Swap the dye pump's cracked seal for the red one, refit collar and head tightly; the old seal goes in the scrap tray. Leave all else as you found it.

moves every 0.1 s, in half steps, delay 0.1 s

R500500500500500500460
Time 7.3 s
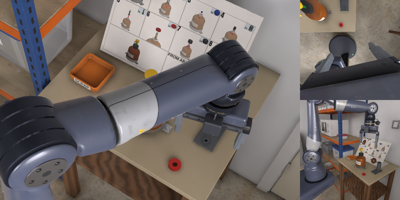C557 R540709363499600500596501471110e470634321

R495502507500502500460
R492506518500504500460
R483512538500506500460
R473518563500508500466
R464524581502510499500
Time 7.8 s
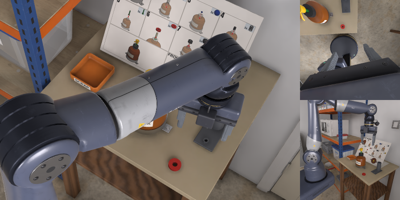C557 R537711372499600499594501467072e471635324

R461526589502510499500
R461528592500510500500
R461528592501510502500
R459528593503510500500
R458528595502510499500
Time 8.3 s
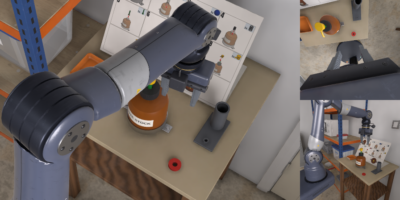C557 R526719397500600499591500458056e475637335

R458528595502510499500
R461528589501510502500
R463526582501510502500
R468522573503510500500
R476516555503510500500
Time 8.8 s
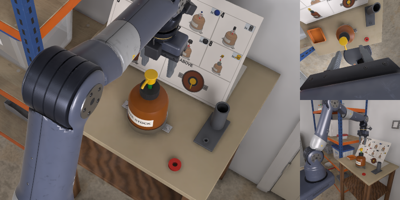C557 R516726421500600499586499449056e477643350

R485510534501508502500
R493504517
R497500505
hold
hold
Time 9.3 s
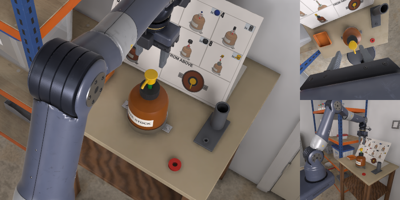C557 R514728426500600500584500446056e478645354

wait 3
R502498496
hold
hold
R500500497
R502510493
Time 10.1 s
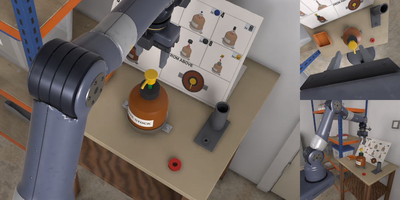C557 R514728426500600500584500446056e478645354

R504522489
R505542488
R504558486
R502558490
R502550496502500499500
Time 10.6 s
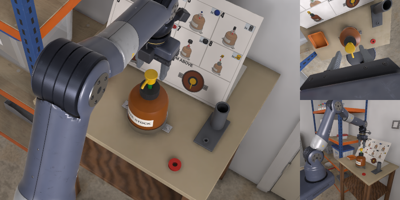C557 R515740423499600500584500446056e479646355

R500534500
R499520498
hold
hold
hold
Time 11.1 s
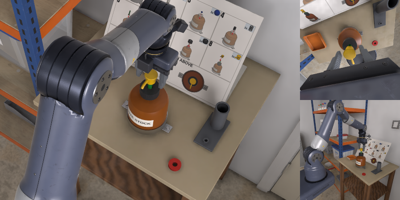C557 R515745423500600500584500446056e480647357

R500500500500500500463
hold
hold
R500498497
hold
hold
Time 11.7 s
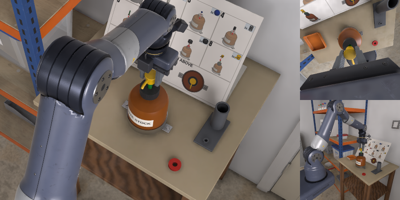C557 R515745423500600500584500446032e480647357

hold
hold
R499486498
R499474498
R502462499
R502456496
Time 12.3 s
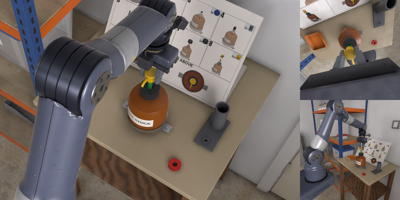C557 R515742423500600500584500446032e480647356

R500464476
R501498452
R502528432
R502550419
R501566422
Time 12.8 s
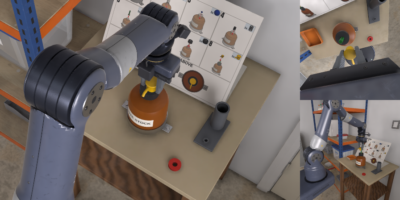C557 R515743409500600501584500446032e478642347

R501576431
R501584441
R502592451
R500598463
R501600473
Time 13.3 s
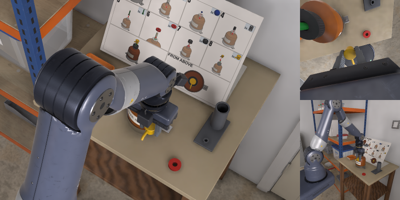C557 R515768394500600500584500446032e483645350

R501594483
R499582490
R499568496
R499552498
R500532500
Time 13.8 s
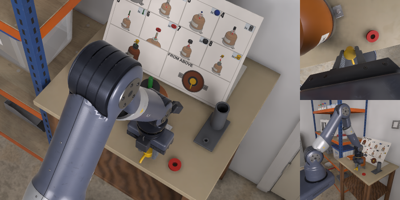C557 R515789392500600500584500446032e492655361

R499518498
R500508497
R500502497
hold
hold
R500500500
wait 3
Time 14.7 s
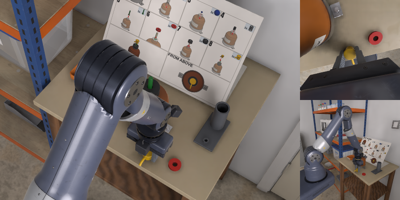C557 R515791392500600500584500446032e494656363

hold
hold
hold
hold
R500500500500500500518
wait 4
R500498497
hold
hold
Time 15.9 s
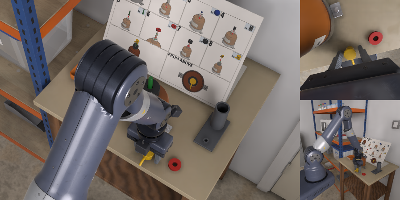C557 R515791392500600500584500446050e494656363

R500498500
R499492498
R499484498
R500470497
R500452497500504500516
R500432500500520500500
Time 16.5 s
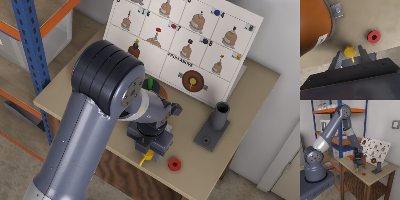C557 R515786392500600500584500445050e491652359

R500418503500538500500
R498408504500558500500
R501398507500576500500
R500398513501582502500
R499400520501582502500
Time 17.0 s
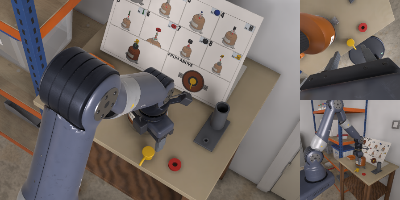C557 R515762393501600500547500411066e480642345

R499406530500580500500
R498408541500582500500
R499424557500582503500
R498444571501582502500
R500478582501582502500
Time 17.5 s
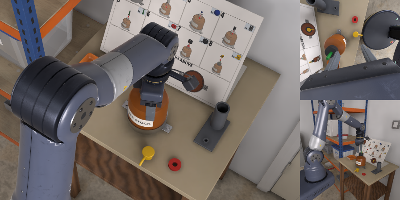C557 R515738405500600500471500404066e476640343

R498506584501582502500
R498526568501582502500
R498536547502582499500
R500552524502582499500
R500562506503582500500
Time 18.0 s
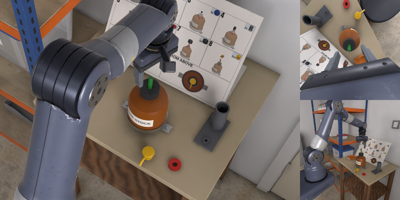C557 R515742423500600499412500452066e480647357

R500566497501582502500
R500564497501580502500
R502550499502566499500
R500528497502548499500
R499512498500526500500
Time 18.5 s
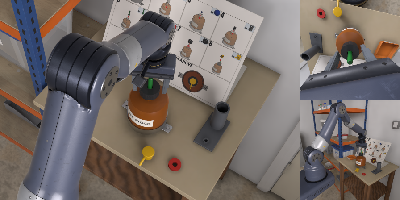C557 R515758423500600500402500520066e483651362

hold
hold
hold
R500498497500500500474
hold
hold
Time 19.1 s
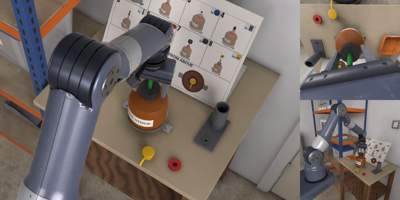C557 R515759423500600499404500527060e483652363

hold
hold
hold
R499498498500488500500
R499498498500466500500
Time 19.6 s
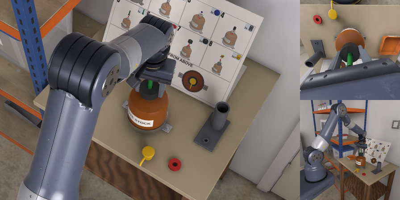C557 R515759423500600499403500525051e483652363

R499498498500436500500
R499498498500414500500
R499498498500402500500
R499498498500400500500
R499498498500398500500
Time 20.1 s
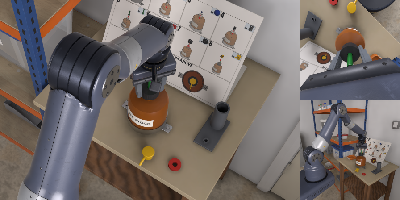C557 R515759423500600500415500448051e483652362

R499498498500398500500
R499498498499396498500
R499498498499398498500
R499498498499396498500
R499498498500398500500
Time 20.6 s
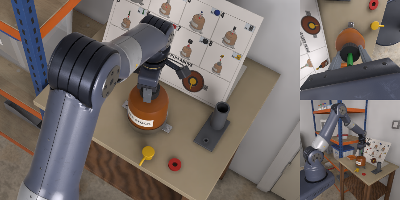C557 R515759423500600500495500400051e483652362

R499498498499398498500
R499498498499400498500
R499498498499398498500
R497498497499398498500
R499498496499396498500
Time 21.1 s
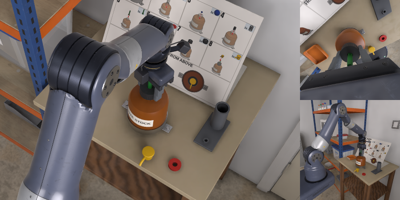C557 R515759423500600501579501439051e483651362

R499498496499398498500
R500498497497396497500
R500498497497396497500
R500498497500398497500
R500498497500398497500
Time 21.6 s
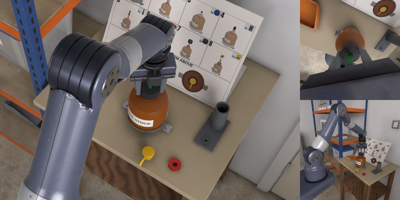C557 R515759423499600500595501532051e483652362

R500498497500398497500
R500498497500396497500
R500498497500398497500
R500498497500400497500
R500498497500398497500
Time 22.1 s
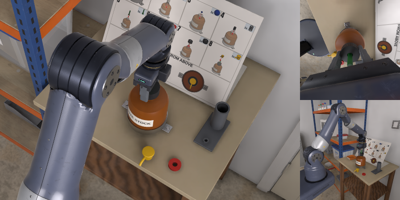C557 R515759423499600500527501596051e483652362

R500498497500400497500
R500498497502400499500
R500498497502396499500
R500498497502410499500
R500498497502426499500
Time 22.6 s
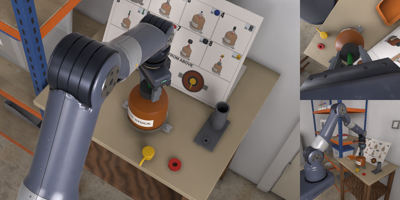C557 R515759423499600500438500579051e483651362

R502498499500454500500
R502498499500480500500
hold
hold
R500498497502506499514
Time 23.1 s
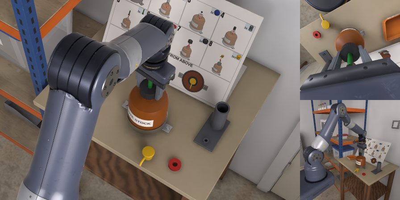C557 R515759423499600500423500564051e483651362

R500498497502516499510
R499498498500538500500
R500500500500560500500
R500500500500584500500
R502498499501600502500
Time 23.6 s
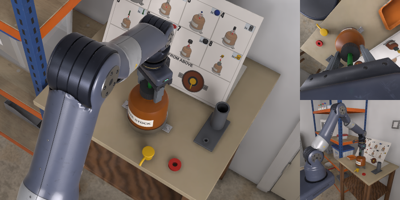C557 R515759423500600500459500591061e483651362

R500498497501606502500
R500498497500610500500
R499498498500610500500
R500500500501608502500
R500500500501608502500
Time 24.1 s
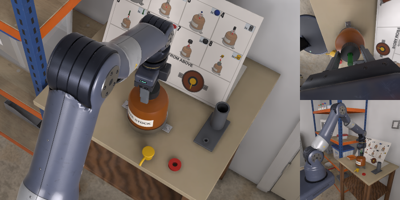C557 R515759423500600500557500582061e483651362

R499498498500608500500
R499498498500608500500
R500498497501606502500
R502500499501608502500
R500500497500610500500
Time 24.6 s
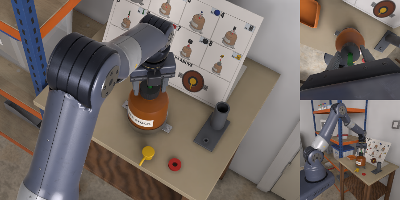C557 R515759423500600500600500495061e483651362

R499498498500610500500
R499498498501610502500
R502498499501608502500
R502500499500606500500
R499500498500584500500
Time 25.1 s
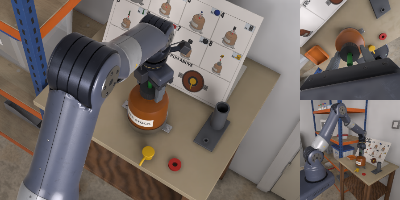C557 R515759423500600500548500412061e483651362

R499498498502562499479
hold
R500498497500496500500
R500500497500464500500
R500500497500438500500
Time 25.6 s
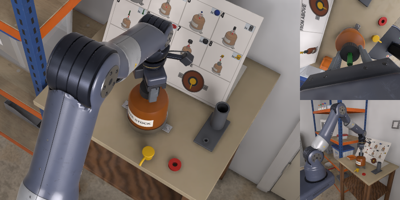C557 R515759423501600500533500406051e483651362

R500500497498416501500
R500500497500400500500
R500500497499394498500
R500500497499390498500
R499500498499392498500
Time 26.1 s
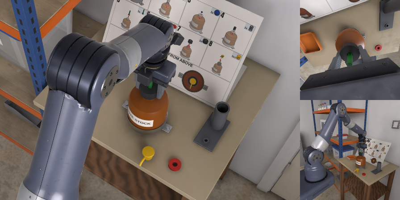C557 R515758423500600501595500470051e483651362

R499500498499394498500
R499500498497392497500
R499500498497392497500
R499500498500392497500
R499500498500392497500
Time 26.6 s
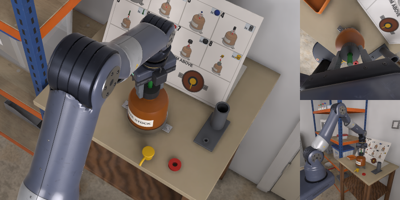C557 R515758423499600500575501566051e483651362

R499500498500392497500
R499500498500392497500
R499500498500394497500
R499500498500392497500
R499500498502388499500
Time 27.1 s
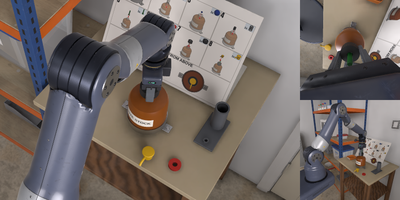C557 R515758423499600499483500598051e483651362

R499500498502394499500
R499500498502414499500
R499500498502438499500
R499500498502466499500
hold
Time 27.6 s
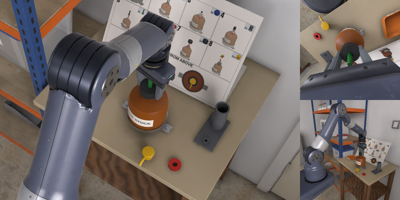C557 R515758423500600500424500565051e483651362

R499500496500498500500
hold
hold
R500498497
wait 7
R500498497500500500515
R500500497500506500510
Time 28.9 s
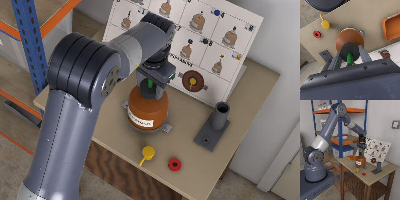C557 R515758423499600500423500564052e483651362

R499500498502516499500
R499500498502538499500
R499498498500560500500
R502498499501582502500
R500498500501600502500
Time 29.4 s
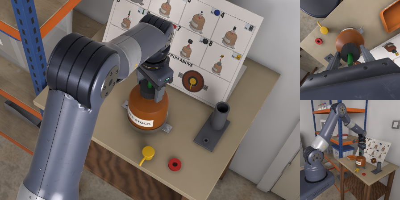C557 R515758423500600500450500587061e483651362

R499498498500606500500
R499498498500610500500
R502500499501610502500
R502500499501608502500
R500498497500610500500
